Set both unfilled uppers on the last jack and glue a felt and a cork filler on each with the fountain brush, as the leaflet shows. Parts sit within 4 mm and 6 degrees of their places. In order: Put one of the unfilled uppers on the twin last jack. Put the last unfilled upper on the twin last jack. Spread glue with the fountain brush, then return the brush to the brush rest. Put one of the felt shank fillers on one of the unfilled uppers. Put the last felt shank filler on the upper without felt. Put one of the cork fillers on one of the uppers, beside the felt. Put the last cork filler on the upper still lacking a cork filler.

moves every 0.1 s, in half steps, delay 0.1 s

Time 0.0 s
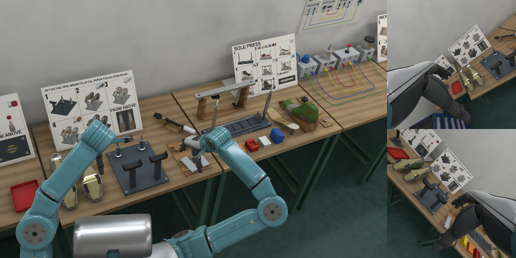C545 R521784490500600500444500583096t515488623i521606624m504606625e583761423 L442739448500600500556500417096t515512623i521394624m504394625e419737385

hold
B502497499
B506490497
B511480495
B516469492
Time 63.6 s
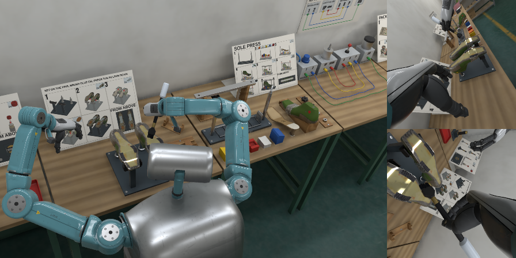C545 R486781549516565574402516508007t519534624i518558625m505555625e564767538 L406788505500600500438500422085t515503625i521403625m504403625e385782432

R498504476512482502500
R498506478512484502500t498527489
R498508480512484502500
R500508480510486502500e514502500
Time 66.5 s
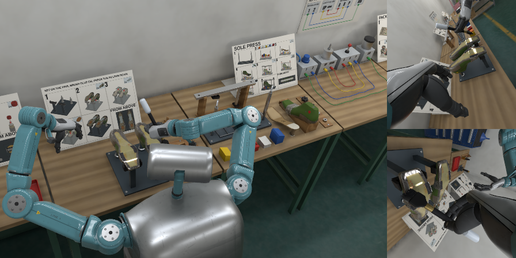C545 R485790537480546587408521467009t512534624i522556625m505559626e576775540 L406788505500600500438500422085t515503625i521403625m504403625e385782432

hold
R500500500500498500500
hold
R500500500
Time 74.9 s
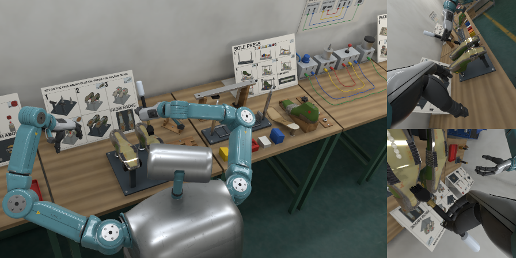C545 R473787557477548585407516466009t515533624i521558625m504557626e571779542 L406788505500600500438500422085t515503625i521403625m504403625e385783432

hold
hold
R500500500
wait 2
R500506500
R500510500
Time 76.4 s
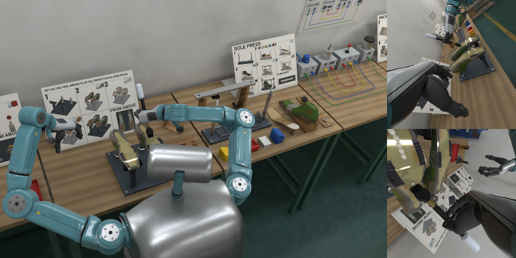C545 R472791558477548585407516466009t515533624i521557625m504557626e571782543 L406788505500600500438500422085t515503625i521403625m504403625e385783432

R494502512
R494504512i499491497m501492496
R494504512
R494504512
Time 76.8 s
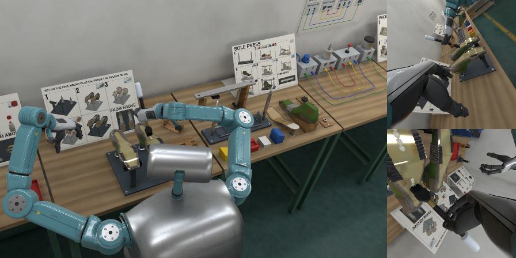C545 R471792561477548585407516466009t515533624i521558625m504557626e571783543 L406788505500600500438500422085t515503625i521403625m504403625e385783432

R494502512
R492502512
R492504512
R494504512
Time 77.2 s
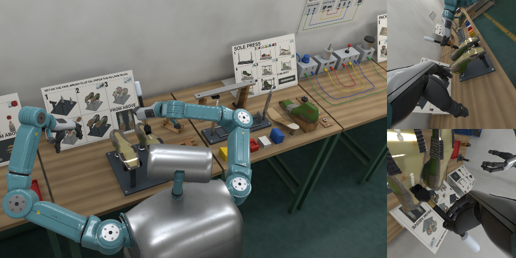C545 R470793564477548585407516466009t515533624i521557625m504557626e570783543 L406788505500600500438500422085t515503625i521403625m504403625e385783432

R494502512
R494502512e498496500
R492504514 Le500496496
R494504514
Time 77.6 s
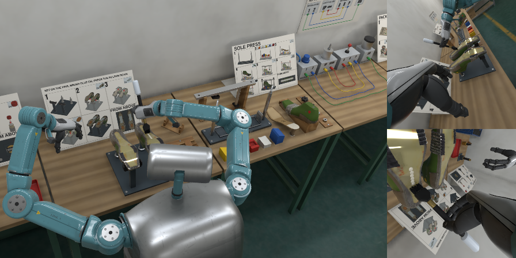C545 R468794566477548585407516466009t515533624i521557625m504557626e569783543 L406788505500600500438500422085t515503625i521403625m504403625e385783432

R494502512
R492504512
R492504512
R494504512
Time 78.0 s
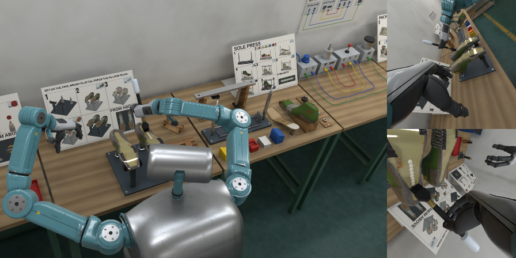C545 R467794569477548585407516466009t515533624i521557625m504557626e568784543 L406788505500600500438500422085t515503625i521403625m504403625e385782432

R494502512
R492502512
R492504512
R494504512
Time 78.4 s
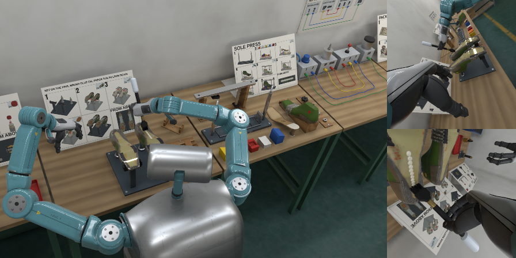C545 R465795572477548585407516466009t515533624i521557625m504557626e566784544 L406788505500600500438500422085t515503625i521403625m504403625e385782432

R494502512
R494500512
R496494506
R498486500
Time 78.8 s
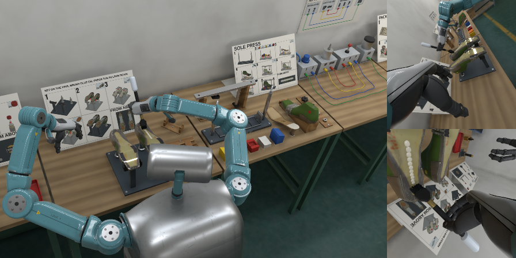C545 R464796575477548585407516466009t515533624i521557625m504557626e565785544 L406788505500600500438500422085t515503625i521403625m504403625e385782432

R498480498
R498480500
R500488500
hold
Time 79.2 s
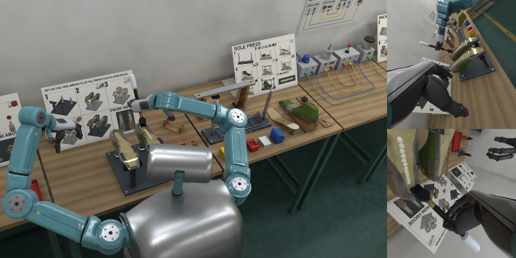C545 R463792575477548585407516466009t515533624i521557625m504557626e564783543 L406788505500600500438500422085t515503625i521403625m504403625e385782432

hold
hold
R492496496
R482494490
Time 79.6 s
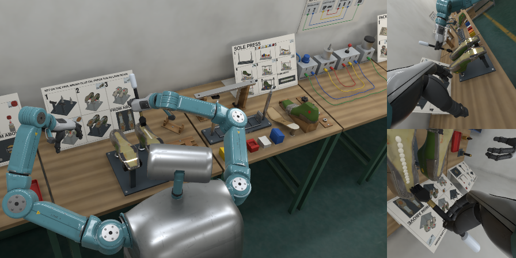C545 R463792575477548585407516466009t515533624i521557625m504557626e564783543 L406788505500600500438500422085t515503625i521403625m504403625e385782432

R474494485
R468494483500502500500
R464494481
R460494479
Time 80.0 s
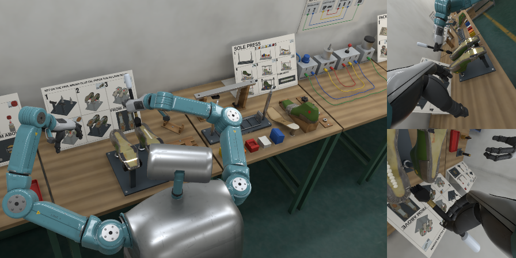C545 R457790572478548585407516467009t515533624i521557625m504557626e559782543 L406788505500600500438500422085t515503625i521403625m504403625e385782432

R458498477
R458500477
R459502475
R459502475
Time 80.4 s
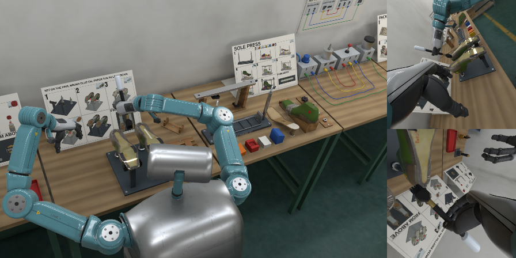C545 R448790567478548585407516467009t515533624i521557625m504557626e550780541 L406788505500600500438500422085t515503625i521403625m504403625e385782432

R462504477
R466504479e470492489
R472506483t501516495
R478504486
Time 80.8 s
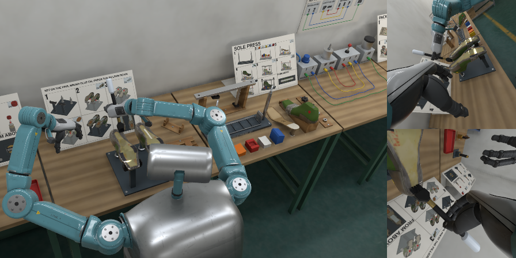C545 R440791562478548585407516467009t515533624i521557625m504557626e542779539 L406788505500600500438500422085t515503625i521403625m504403625e385782432

R488504494
hold
hold
hold
R498504498
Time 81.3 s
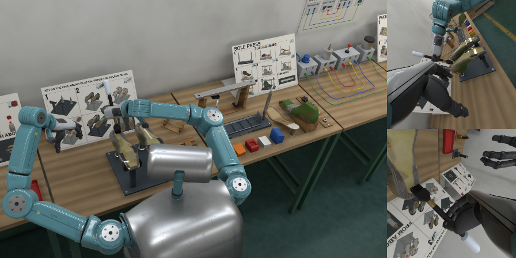C545 R438792561478548585407516467009t516533624i521557625m504557626e539779538 L406788505500600500438500422085t515503625i521403625m504403625e385782432

R498510498
R498512500
R500512500
R500512500
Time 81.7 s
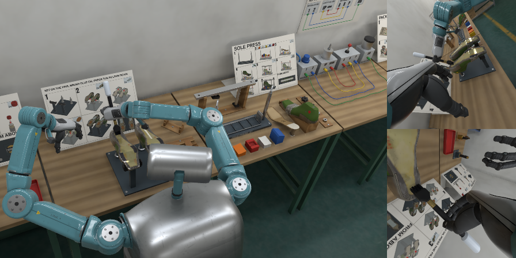C545 R438794561478548585407516467009t516533624i521557625m504557626e539780538 L406788505500600500438500422085t515503625i521403625m504403625e385782432

R500510500
R504504496
R506500490
R506498486
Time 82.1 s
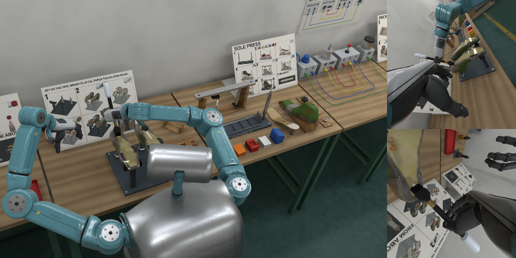C545 R438795561478548585407516467009t515533624i521557625m504557626e539781539 L406788505500600500438500422085t515503625i521403625m504403625e385782432

R506496484
R508496484
R508496486
R508498486
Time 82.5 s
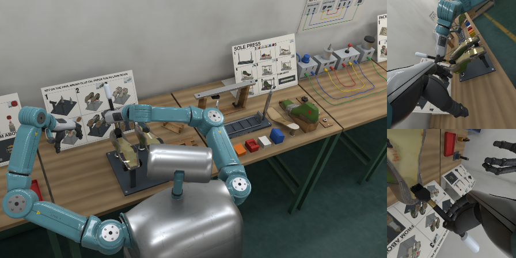C545 R439795557478548585407516467009t515533624i521557625m504557626e540781539 L406788505500600500438500422085t515503625i521403625m504403625e385782432

R508498486
R508496486
R508496486
R508496486
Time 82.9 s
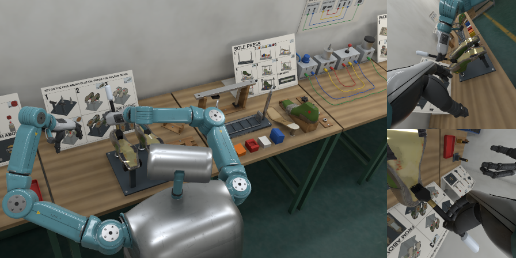C545 R441794555478548585407516467009t515533624i521557625m504557626e541780539 L406788505500600500438500422085t515503625i521403625m504403625e385782432

R506498486
R506498486
R506496486
R508496486
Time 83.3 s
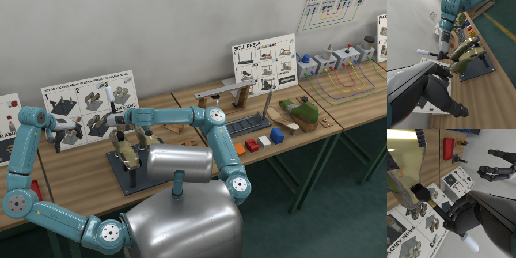C545 R442793552478548585407516467009t515533624i521557625m504557626e542779539 L406788505500600500438500422085t515503625i521403625m504403625e385782432

R508498486
R508498486
R508500486
R508500484
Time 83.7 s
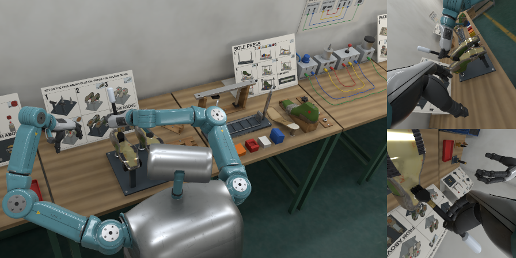C545 R444792549478547585407515467009t515533624i521558625m504557626e542778539 L406788505500600500438500422085t515503625i521403625m504403625e385782432

R508502484
R508502484
R508502482
R508504482m500494498e502490498
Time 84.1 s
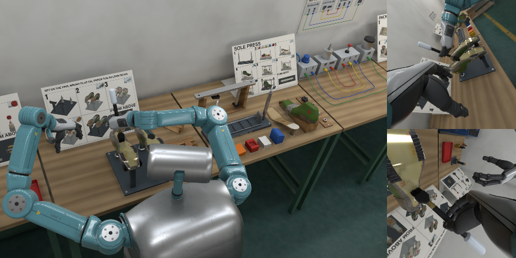C545 R445791546478547585407515467009t514533624i521558625m504556625e543777539 L406788505500600500438500422085t515503625i521403625m504403625e385782432

R506502484 Le500500498
R502496490
R500490494t504517495m501494497
R500486498
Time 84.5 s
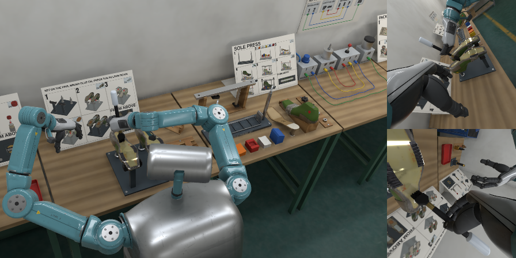C545 R446790543478547585407515467009t514533624i521558625m504556626e543775538 L406788506500600500438500422085t515503625i521403625m504403625e385782432

R502482500
R508484488502500502500
R515486472504500502500
R519490464506500502500
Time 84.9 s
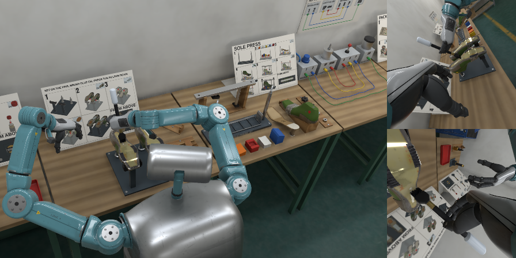C545 R447787542478547585407515467009t515533624i521558625m505557626e543773538 L406788505500600500438500422085t515503625i521403625m504403625e385782432

R519494464506502504500
R519498466506502504500
R517500468504500502500
R512506480
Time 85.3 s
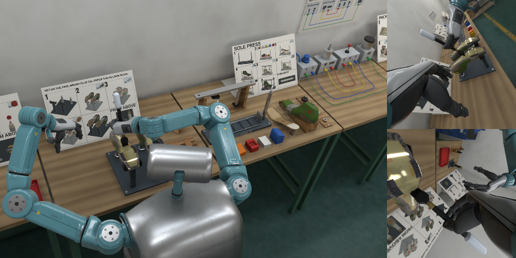C545 R451785534477543587406515468009t515533624i521558625m505557626e544771537 L406788505500600500438500422085t515503625i521403625m504403625e385782432

R504514494502500500500
R500518500
R500518498500500500500
R502516492t504517494
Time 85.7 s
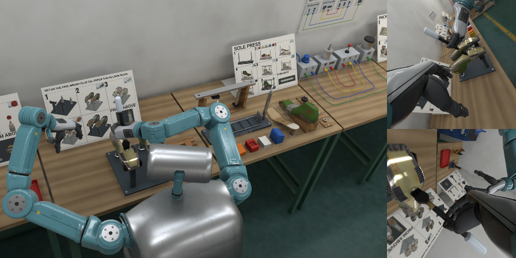C545 R452787532477541588406515469009t514533624i521558625m505557626e544772537 L406788505500600500438500422085t515503625i521403625m504403625e385782432

R506514490
R508514486
R508516484
R506518484t508517494
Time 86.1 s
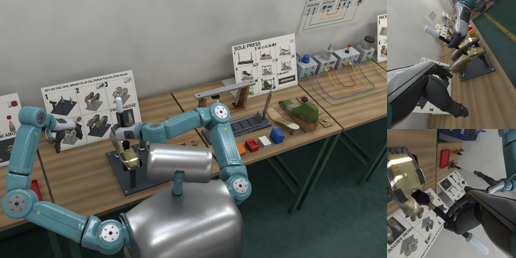C545 R453788530477541588406514469009t512533624i521558625m504557626e544772537 L406788505500600500438500422085t515503625i521403625m504403625e385782432

R506516486
R506518486
R506516486
R506516486
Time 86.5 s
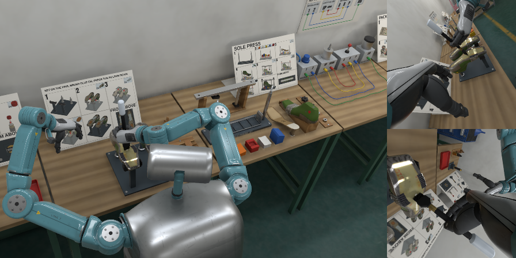C545 R455788527477541588406514469009t512533624i521558625m505556625e544771537 L406788505500600500438500422085t515503625i521403625m504403625e385782432

R506516486t508518495m500496499
R504516488
R498516490
R492514492
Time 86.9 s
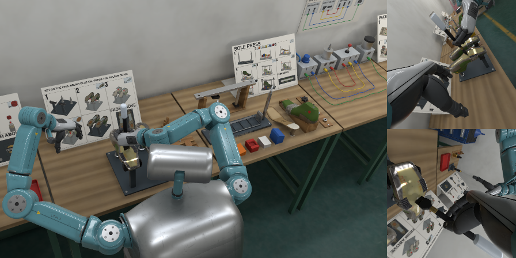C545 R456789525477541588406514469009t514533624i521558625m504555625e544771537 L406788505500600500438500422085t515503625i521403625m504403625e385782432

R488512496
R488512500
R490512506
R492512508
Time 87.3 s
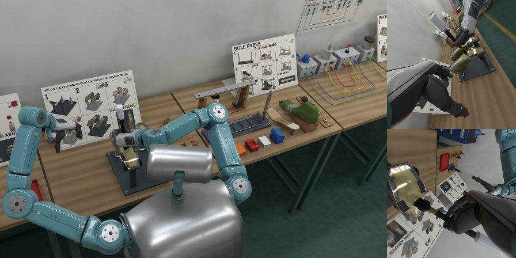C545 R454789524477541588406514469008t514533624i521557625m504555626e542771536 L406788505500600500438500422085t515503625i521403625m504403625e385782432

R492510510t508517494m500496498
R492508512
R492506512
R492506512
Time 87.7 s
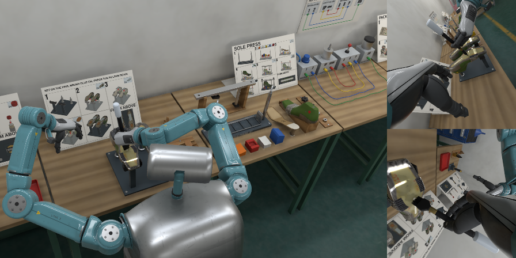C545 R453789526477541588406514468008t514533624i521558625m504556626e542772536 L406788505500600500438500422085t515503625i521403625m504403625e385782432

R492504512
R492504512
R494500512
R496494508
